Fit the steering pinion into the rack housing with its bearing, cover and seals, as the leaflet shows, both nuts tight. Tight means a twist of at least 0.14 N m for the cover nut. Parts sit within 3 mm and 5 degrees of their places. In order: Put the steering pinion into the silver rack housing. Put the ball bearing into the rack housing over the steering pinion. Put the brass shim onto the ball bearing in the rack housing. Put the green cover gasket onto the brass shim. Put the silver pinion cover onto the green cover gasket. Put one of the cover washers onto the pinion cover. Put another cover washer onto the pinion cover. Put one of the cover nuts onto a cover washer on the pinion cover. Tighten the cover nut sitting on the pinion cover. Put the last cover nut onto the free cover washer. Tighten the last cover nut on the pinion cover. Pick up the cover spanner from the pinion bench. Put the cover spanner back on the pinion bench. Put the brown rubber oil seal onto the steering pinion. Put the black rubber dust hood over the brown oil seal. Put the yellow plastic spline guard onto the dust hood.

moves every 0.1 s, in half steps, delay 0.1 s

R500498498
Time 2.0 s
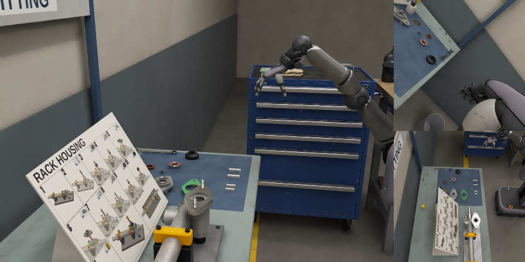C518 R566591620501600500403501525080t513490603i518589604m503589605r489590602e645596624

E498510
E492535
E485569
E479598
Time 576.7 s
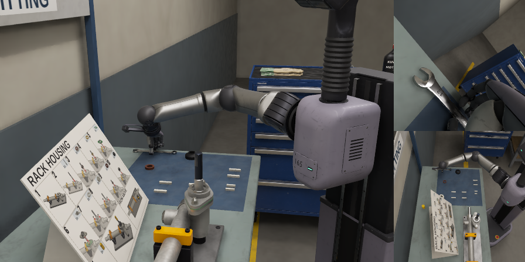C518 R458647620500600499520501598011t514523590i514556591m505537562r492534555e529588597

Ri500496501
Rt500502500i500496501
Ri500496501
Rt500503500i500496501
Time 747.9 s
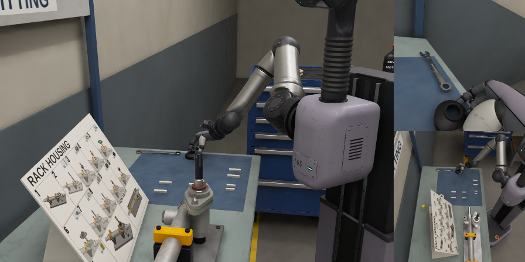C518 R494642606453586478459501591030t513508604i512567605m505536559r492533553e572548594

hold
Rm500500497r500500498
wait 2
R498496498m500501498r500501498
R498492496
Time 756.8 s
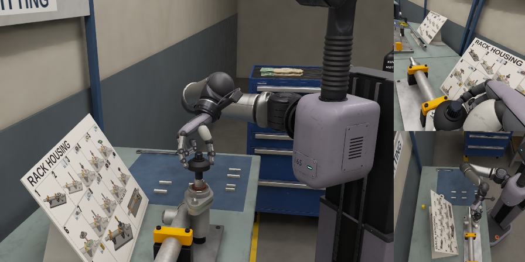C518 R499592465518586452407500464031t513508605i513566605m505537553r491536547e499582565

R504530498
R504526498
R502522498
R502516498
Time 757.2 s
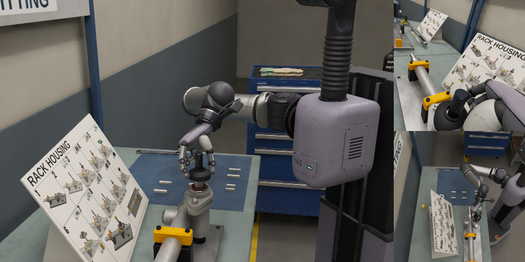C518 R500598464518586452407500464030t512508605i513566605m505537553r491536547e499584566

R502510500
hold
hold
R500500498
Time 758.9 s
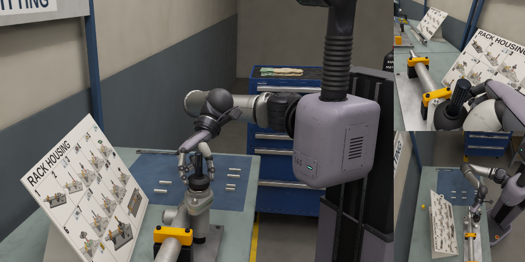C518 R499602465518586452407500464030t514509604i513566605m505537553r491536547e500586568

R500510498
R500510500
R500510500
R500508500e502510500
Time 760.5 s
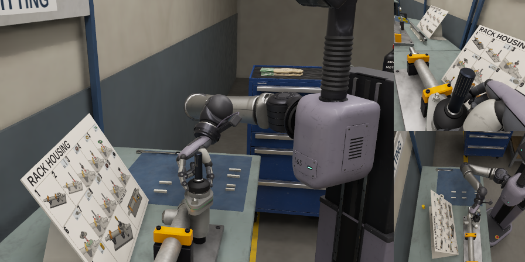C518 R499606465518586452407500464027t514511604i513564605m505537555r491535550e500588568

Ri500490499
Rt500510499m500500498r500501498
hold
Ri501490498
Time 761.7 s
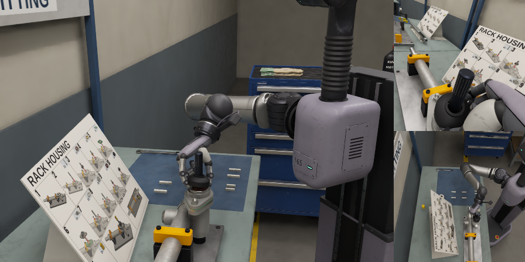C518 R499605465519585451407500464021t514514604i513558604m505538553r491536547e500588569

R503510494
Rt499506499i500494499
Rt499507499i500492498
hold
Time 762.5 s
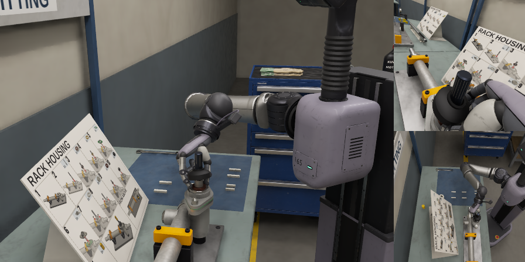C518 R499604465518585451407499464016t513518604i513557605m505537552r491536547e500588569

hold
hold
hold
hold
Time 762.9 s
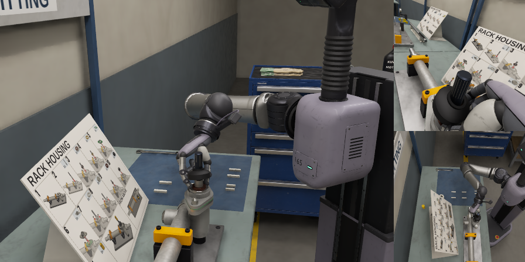C518 R499604465518585451407499464016t513518604i513557605m505537552r491536547e500588569

hold
hold
hold
hold
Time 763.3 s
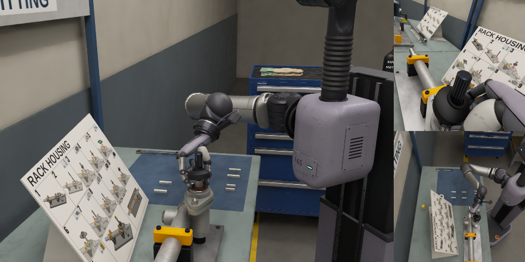C518 R499604465518585451407499464016t513518604i513557605m505537552r491536547e500588569

hold
hold
hold
hold
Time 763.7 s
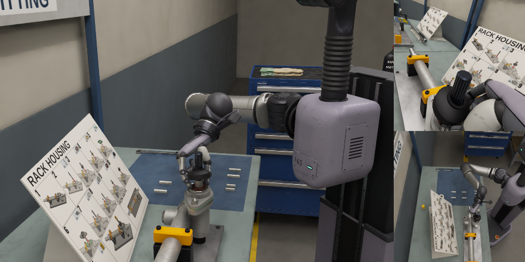C518 R499604465518585451407499464016t513518604i513557605m505537552r491536547e500588569

hold
hold
hold
R503510492t500503500i500497500m500500503r500499502
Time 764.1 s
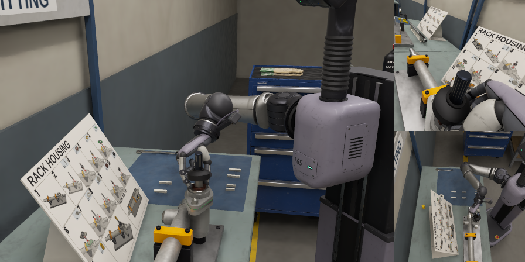C518 R499604465518585451407499464016t513518604i513557605m505537552r491536547e500588569

R503506492t500492501i500510501m500500505r501498505
R501500492t500496501i500507501m500498507r500499506
R503486490t500488501i500515500m500499507r500500506
R505472488502500500500t499498500i499503499m500500505r500500504
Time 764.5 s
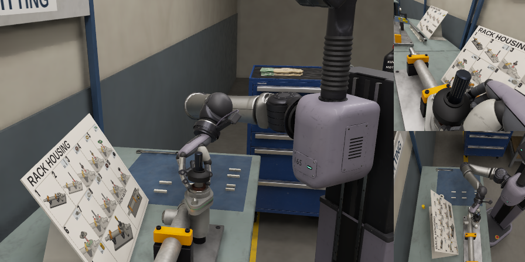C518 R499605466519585452407500464023t513514604i513563606m505537557r492534551e500588569

R509464489m500501503
R509468491500500500500t500507500
R505478494t500502500i500495500
R500486498i501499501
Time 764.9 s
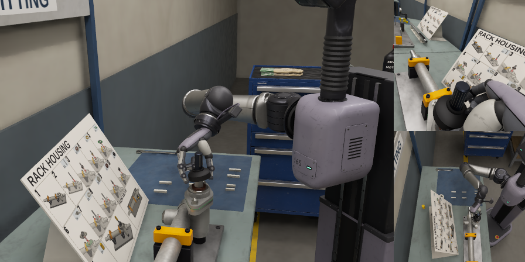C518 R499600464519586452407501464029t511510605i512567605m505537562r492534555e499585566

R498490500t503516497i502485498m500500499r500500499
Rt504531492i503472492m500500497r500500497
Rt505540486i505464486
Rt506537487m500500497
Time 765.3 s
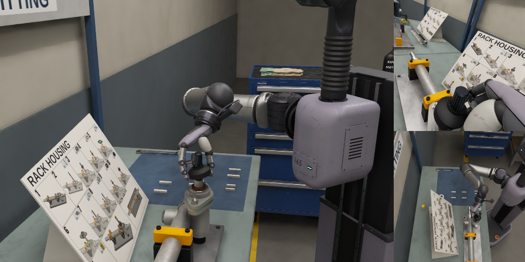C518 R499598464519586452407501464025t511513604i512565605m505537561r492534554e499585566

Rt507534487i506467486m500500498r500500498
R500496496t509531489i506467486m500500498r500500498
Rm500500498r500500498
R498496496t510530489m500500498r500500498
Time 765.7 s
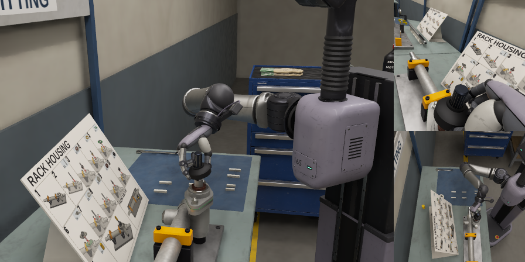C518 R499599465519586452407500464015t507521602i513561605m505537557r492534551e499585567

hold
Rt511530489m500500498r500501498
hold
hold
R498500496t505516496i502482495
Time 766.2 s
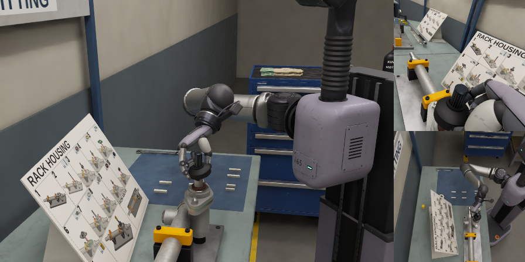C518 R499599465518585451407500464015t508521602i513560605m505537554r492535549e499585567

R498504496t499500500i500500501m500500501r500499501
R498508496t499499500i500501500
R498512496t500501500
R498514496t501500500i500500499
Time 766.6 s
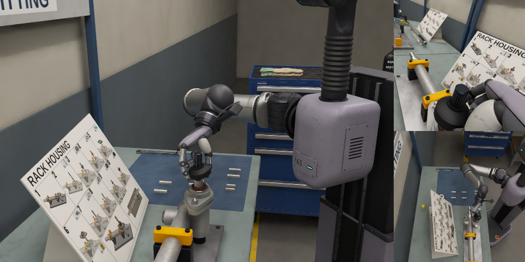C518 R499599465518585451407500464019t507518602i512563605m505537554r492534549e499585567

R500514498t500501500i500499500
R502514498t501493501i500506501m500500502r500500501
R504514498t503493501i500505500m500499505r500500503
R504514496t504488501i500509500m500500505r500500504
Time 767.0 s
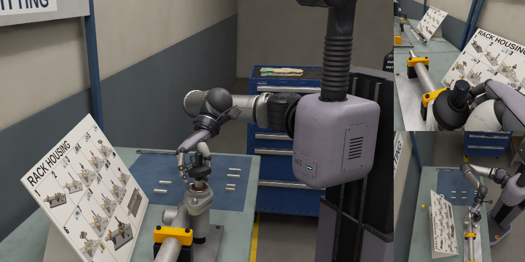C518 R499602465519585452407500464021t508517603i513563605m505537554r492534549e500586567

R506514497t503496501i500502500m500501506r500500504
R507514495t502491501i500509500m500501507r500500503
Rt501498500i500503500m500500506
Rt501491500i500509500m500500506r500500501
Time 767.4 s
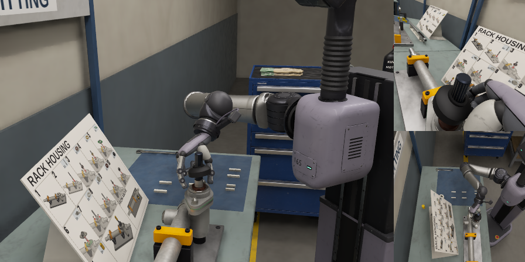C518 R499604465519585452407501464034t511507604i512571605m505538559r492534554e500587568

Rm500500506r500500501
Rm500500505
hold
Rm501500503
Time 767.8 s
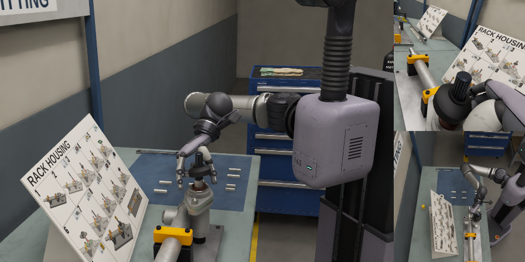C518 R499604465519585452407501464047t512499604i512579605m505537566r492534555e500587568

hold
Rm500499501
hold
Rm500499499
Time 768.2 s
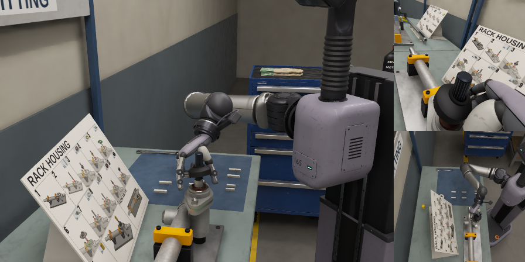C518 R499604465519585452407501464047t512498604i512580605m506537568r492534555e500587568

Rm500498498
Rm500499498
Rm500499498
Rm500499497
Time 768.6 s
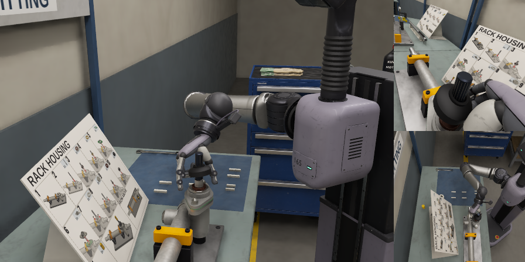C518 R499604465519585452407501464047t512498604i512580605m505536566r492534555e500587568

Rm500499497
R504498498m500500497
R502500502m500500497
R499500506m500501497
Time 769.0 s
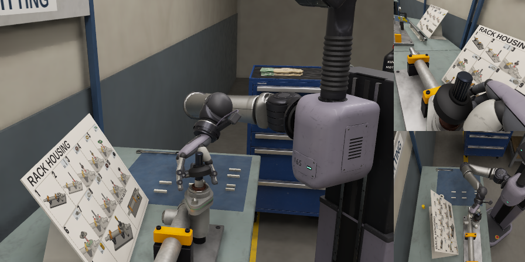C518 R499605465519585452407501464047t512498604i512580605m505535564r492534555e500587568

R497500508
R497498508m500501500
R495498508
Rm500500501
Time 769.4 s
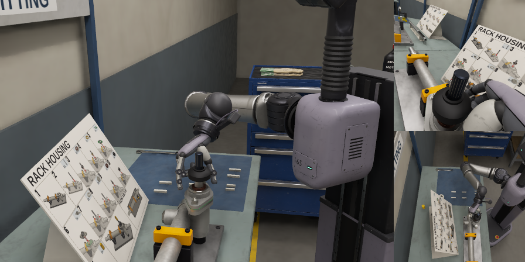C518 R498605466519585452407501464047t512498604i512580605m505536561r492534555e501587570

Rm500500501
hold
hold
hold
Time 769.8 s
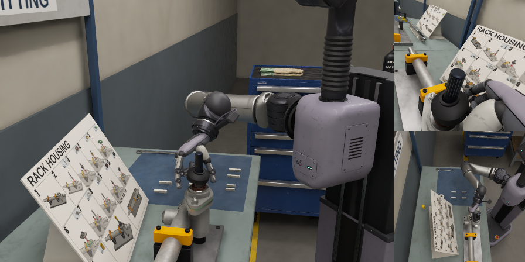C518 R498605467519586452407501464047t512498604i512580605m505537562r492534555e502587571

hold
R500500504e504508504
R499502508
R499502510
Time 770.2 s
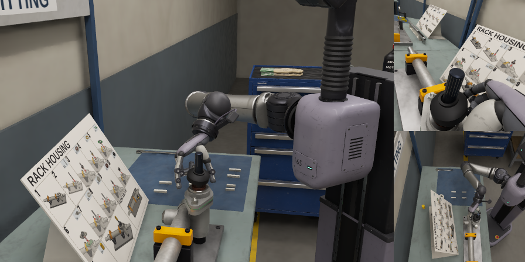C518 R498605467519586452407501464047t512498604i512580605m505537562r492534555e502587571

R499502510
R497502510
R497500508
hold
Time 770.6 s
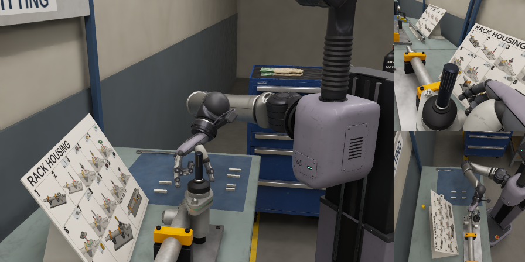C518 R497605469519585452407501464047t512498604i512580605m505537562r492534555e503587573

hold
hold
R502490496t500502500i500499500
R505480494t500505500i500496500
R505474488t500506501i500495501
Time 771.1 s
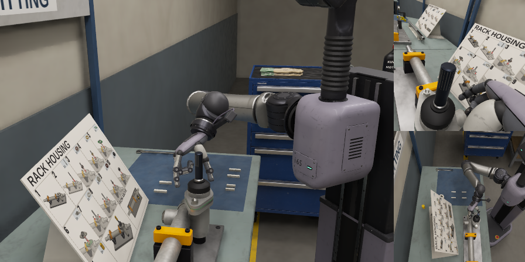C518 R497605470519586452407501464047t512498604i512579605m505537562r492534555e504587574

R507472485t501516500i501484500m500500498r500500498
R508476481t500507500i500494500m500500501r500499500
R510482479t500508499i500492499m500500501r500500501
R508488481t500508500i500495500m500500501r500500501
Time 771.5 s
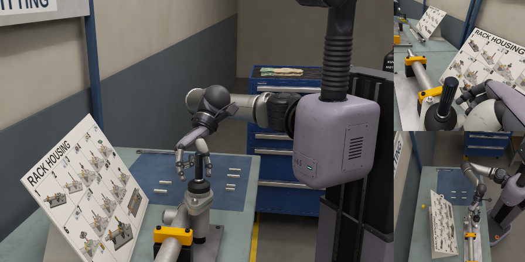C518 R498600468519586452407501464028t513511605i513567606m505537561r492534554e501585571

R508494483t500509500i500495500
R505498486t500508500i500495500
R505502492t500503500i500494500
Rt500504499i500493499
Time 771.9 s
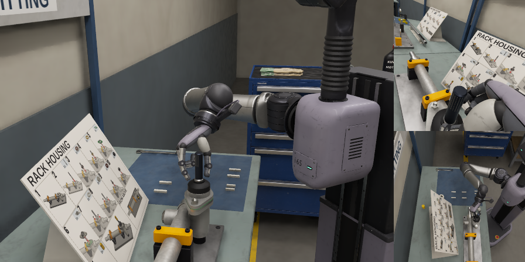C518 R499599465519586452407501464018t513519605i513562606m505537562r492534556e499585567

R504504498t501516496i502482495m500500498r500500498
Rt500505499i500494499m500500499r500500499
Rt499497501i499504501m500500501r500500501
Rt500494501i499507501m500500501r500500501
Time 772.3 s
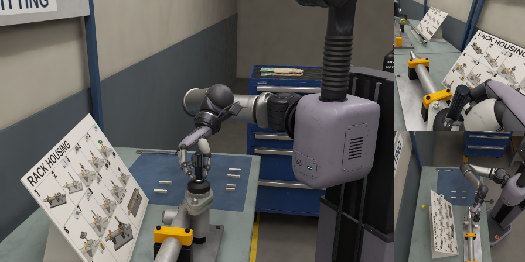C518 R499599464519586452407501464006t513525603i514552604m505537561r492534554e499585567

Ri499506501
R500500498t500498500i500502500
hold
R500502498t500501500i500499500
R500506498
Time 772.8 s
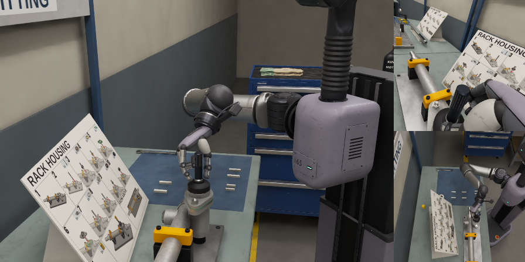C518 R499600464519586452407501464014t513520604i513558605m505537562r492534555e499585567

R500508498
R500508500
R500508500
R500508498
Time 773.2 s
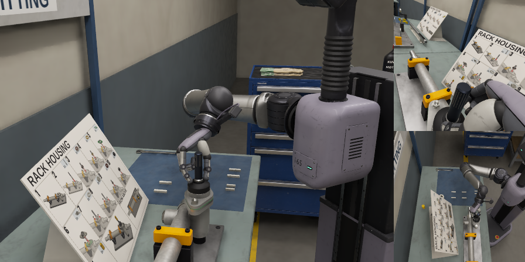C518 R499601464519585452407501464014t513520604i513558605m506537562r492534555e499586567

R500508496
R500510496
R500510496
R500512496t498503500
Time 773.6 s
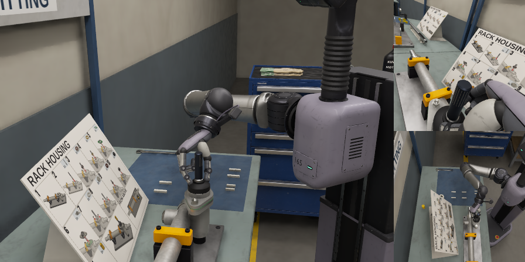C518 R499602465519585452407501464016t514519605i512558605m505537562r492534555e500586567

R500512496
R502512496t497504500
Rt497505499i500499500
R500512496t496505499
Rt496505499i500498500
Ri500497500
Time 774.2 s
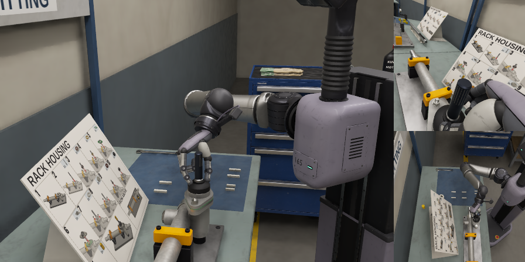C518 R499602465519585451407500464016t514519605i513559606m505537562r492534555e500586568

Rt495506499
hold
Ri500496499
Rt494507499
R500506496t494507498i500495499
R500498496t494505498i500497499
R500490496
R498482498t495503498i501500499
R498478504t496502499
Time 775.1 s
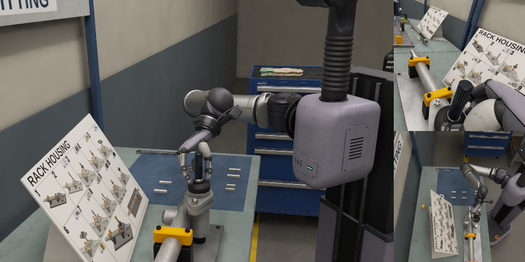C518 R500601464520585452407501464015t512520604i512558605m505537562r492534555e499586567

R497478506t499498500i500505501e502496504
R493480513t503494501i500505501
R486482521t504494501
R475482530i500502500
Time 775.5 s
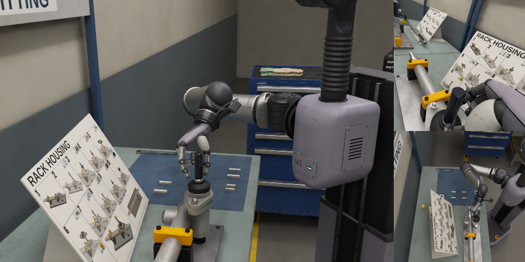C518 R499598466519586452407501464016t509520604i513562605m505537562r492534555e500584568

R471484532
R478488520
Rt501499500
R498498500
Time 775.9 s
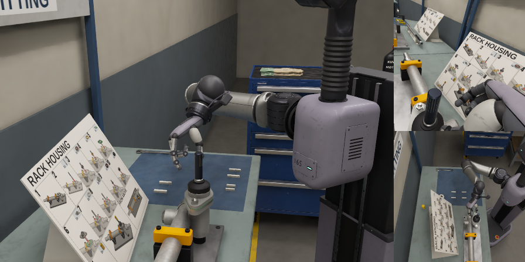C518 R494595471519586452407501464021t512516604i513564605m505537562r492534555e503583573

hold
hold
R497502512500502500500
R492502523500504500500
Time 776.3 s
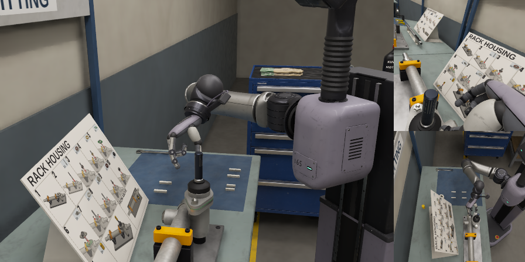C518 R493595471519586452407501464022t513515604i513564605m505537562r492534555e503583574

R484506541498506500500
R479508552498508500500
R472510566496512500500
R467510575496514500500i500499500
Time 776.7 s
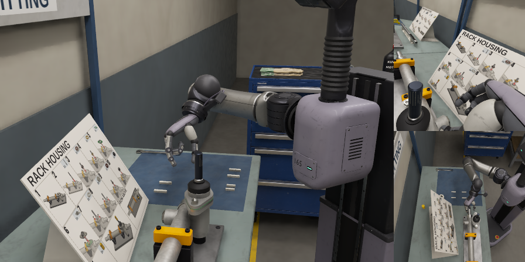C518 R490596478518585450406501467022t513515604i513564605m505537562r492534555e509583581

R460510585496516500500
R460508591496516498500t500501500i500498500
R460506591496516498500i500499500
R460506589496516500500
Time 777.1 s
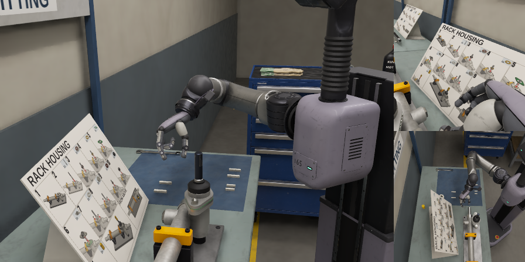C518 R483598493513583447403500476021t513515604i513563605m505537562r492534555e523582593

R456510586496516500500i500501500
R452514584496518500500
R450520584494520499500e562486522
R448524582492520499500
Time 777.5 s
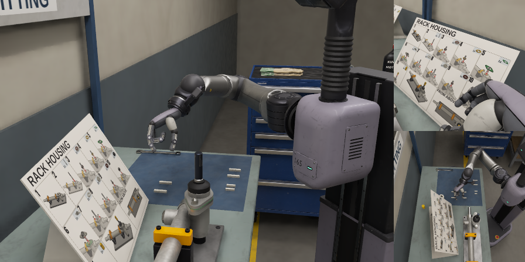C518 R475599509508582443401500486021t513516604i513563605m505537562r492534555e536580600

R444530581492520499500
R440532581494522499500
R438532581494522501500
R439530579494522501500
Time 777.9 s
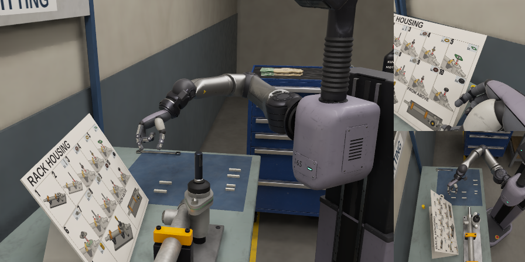C518 R465604524501579438400501499021t513516604i513563605m505537562r492534555e544578603

R438530569492520501500e500496500
R433534554492518501500
R426542538494518501500
R421546527496516502500
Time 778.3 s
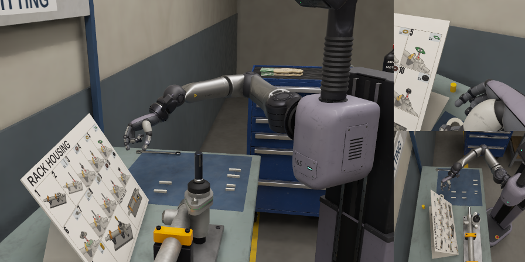C518 R452610538493575435401501512021t513516604i513563605m505537562r492534555e544578603

R418550523494516501500
R418550521494514501500
R418546519494514501500
R418542515496514502500
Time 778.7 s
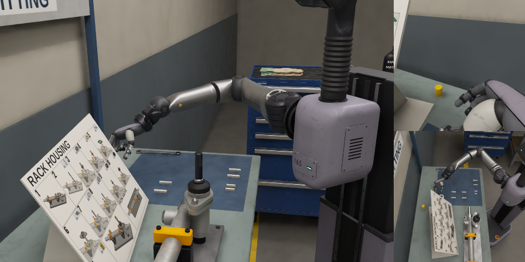C518 R437619543486573433402501521021t513516604i513563605m505537562r492534555e535581600

R417542503496512502500
R421544489498510502500
R428542473
R439538462
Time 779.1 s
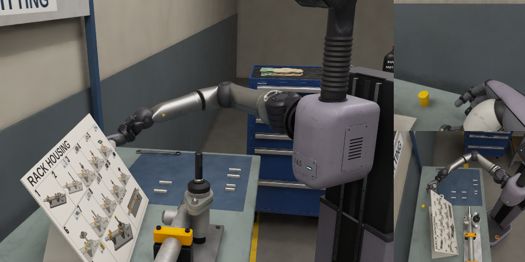C518 R422627544481571432404501528021t513516604i513563605m505537562r492534555e524586594

R450532457
R460528458
R469522465e469524467
R478516476
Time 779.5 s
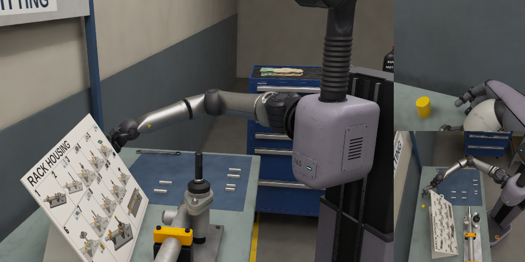C518 R412634537480571432404501529021t513516604i513563605m505537562r492534555e514590585

R489508487
hold
hold
R502498498
